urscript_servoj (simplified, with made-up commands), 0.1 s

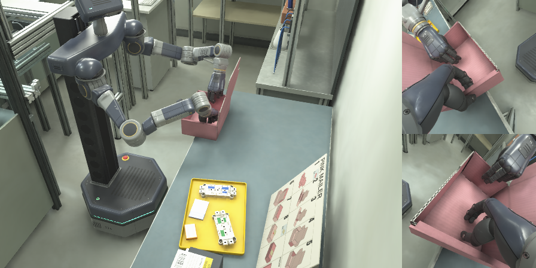R joints 27 74 -65 67 92 -85 -54, 549 -81 868, 1 -4 -100, 2 100 -4, 26, tips 15 26 125, 24 67 125, 6 67 126, -10 40 66, -22 39 59. L joints 23 74 -53 67 82 -99 -52, 538 99 907, 1 15 -99, 3 99 15, 11, tips 16 -33 123, 23 -59 124, 8 -60 124, -10 -43 56, -22 -42 51. Torso joints 465. Base. Camera 930 -1376 1954, -23 73 -64, 95 30 0
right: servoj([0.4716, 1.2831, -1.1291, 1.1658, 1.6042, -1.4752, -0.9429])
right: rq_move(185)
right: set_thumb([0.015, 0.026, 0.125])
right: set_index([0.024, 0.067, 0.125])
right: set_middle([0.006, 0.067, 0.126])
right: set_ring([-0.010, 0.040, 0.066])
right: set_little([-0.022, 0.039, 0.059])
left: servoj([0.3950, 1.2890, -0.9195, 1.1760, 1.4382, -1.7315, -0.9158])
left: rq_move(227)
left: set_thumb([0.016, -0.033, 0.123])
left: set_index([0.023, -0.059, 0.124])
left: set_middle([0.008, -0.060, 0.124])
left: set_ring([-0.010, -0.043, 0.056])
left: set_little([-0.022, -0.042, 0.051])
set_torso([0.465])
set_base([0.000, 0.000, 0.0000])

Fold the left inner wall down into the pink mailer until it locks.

right: servoj([0.4710, 1.2659, -1.1620, 1.1584, 1.5724, -1.4764, -0.9547])
right: rq_move(177)
right: set_index([0.026, 0.074, 0.128])
right: set_middle([0.006, 0.066, 0.126])
right: set_little([-0.021, 0.039, 0.059])
left: servoj([0.4110, 1.2620, -0.8866, 1.1691, 1.4670, -1.7194, -0.9528])
left: rq_move(255)
left: set_thumb([0.020, -0.071, 0.102])
left: set_index([0.020, -0.041, 0.116])
left: set_middle([0.005, -0.043, 0.115])
left: set_little([-0.021, -0.042, 0.051])
set_torso([0.464])
set_base([0.000, 0.000, 0.0006])
